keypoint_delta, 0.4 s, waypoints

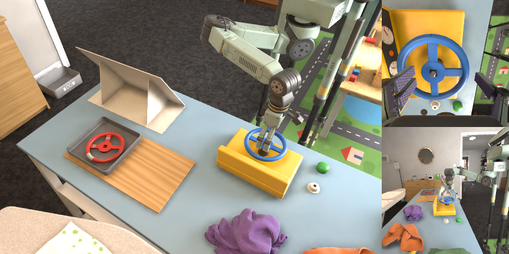R 263 781 658, 0 100 -1, 55 1 83, 115. Base. Camera 890, -2 74 67, 100 2 0

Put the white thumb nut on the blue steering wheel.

R545459454570501518429500483 B500500500
